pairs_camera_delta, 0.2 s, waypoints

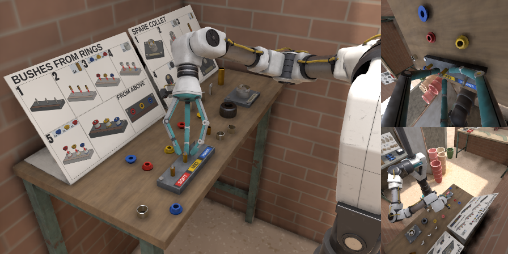R -12 65 873, -2 99 -15, 88 9 47, 28, tips 0 -20 199, 18 10 200, -18 10 199. Base. Camera 573, 0 -84 -54

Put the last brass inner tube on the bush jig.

position x=+0 y=-5 z=-3 rotation rx=-0.1 ry=+0.0 rz=-0.1 grip=-1 thumb thumb_x=+0 thumb_y=+0 thumb_z=+0 index index_x=+0 index_y=+0 index_z=+0 middle middle_x=-1 middle_y=+0 middle_z=+0 | base forward=+0 left=+0 turn_left=+0.0
